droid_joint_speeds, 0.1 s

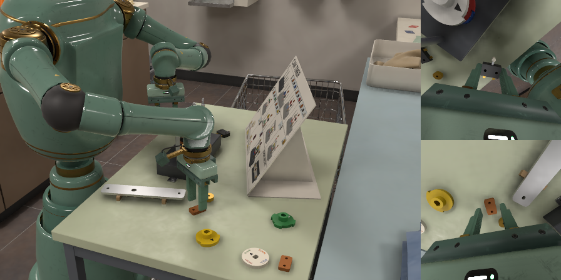R joints 90 45 -101 91 -122 87 -27, 516 -255 32, 0 0 -100, -77 64 0, 40. L joints 66 27 -78 132 116 -135 -95, 305 78 76, 0 0 -100, -90 -44 0, 40. Torso joints 308. Base. Camera 814 -1149 662, -26 86 -44, 96 29 0

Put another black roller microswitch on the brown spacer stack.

[0.00, 0.00, 0.00, 0.00, 0.00, 0.00, 0.00, 0.64, 0.39, -0.01, -0.10, 0.07, 0.20, 0.21, 0.79, 0.75, 0.000, 0.000, 0.000, 0.00]
